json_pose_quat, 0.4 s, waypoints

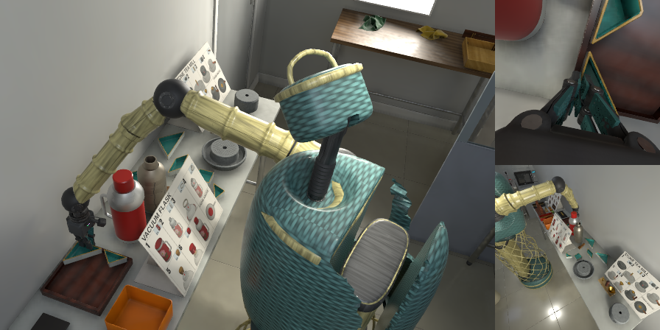R 771 159 57, 0 2 -100, -25 97 2, 3. Base. Camera -134 685 1388, 35 -64 -69, -83 -55 9
{"arm": {"position": [0.771, 0.159, 0.057], "rotation": [0.000, -0.128, 0.992, 0.008], "gripper": 0.003}, "base": [0.000, 0.000, 0.000]}

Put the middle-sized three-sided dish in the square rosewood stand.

{"arm": {"rotation": [0.001, -0.131, 0.991, 0.009], "gripper": 0.018}}
